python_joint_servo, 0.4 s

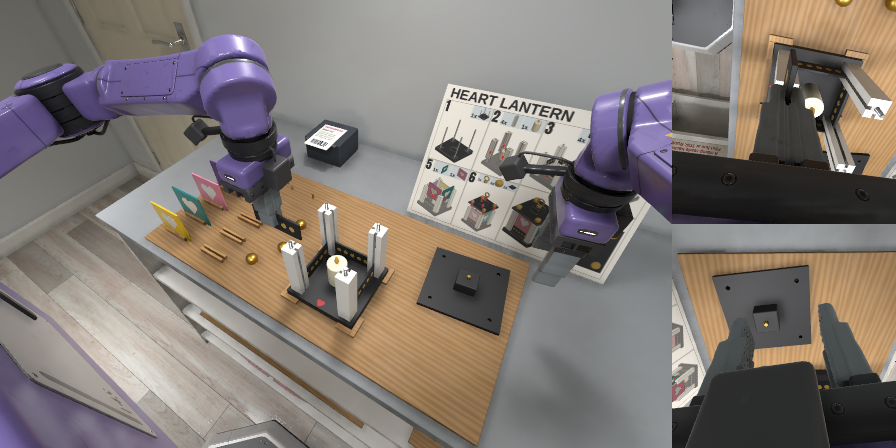R joints 113 53 62 83 74 99 -106, 567 -346 191, 0 0 -100, -98 -19 0, 55. L joints 87 28 102 111 47 126 129, 410 35 223, -1 1 -100, 100 1 0, 3. Torso joints 781. Base. Camera 173 -265 580, 55 41 -73, 55 -83 -5
right.servo_j([1.964, 0.932, 1.082, 1.450, 1.293, 1.729, -1.849])
right.gripper.move(0.055)
left.servo_j([1.521, 0.484, 1.778, 1.931, 0.817, 2.208, 2.250])
left.gripper.move(0.003)
torso.move(0.781)
base.move(0.000, 0.000, 0.000)

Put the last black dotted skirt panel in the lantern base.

right.servo_j([1.965, 0.931, 1.082, 1.451, 1.293, 1.730, -1.847])
left.servo_j([1.531, 0.258, 1.763, 1.746, 0.794, 2.188, 2.299])
left.gripper.move(0.000)
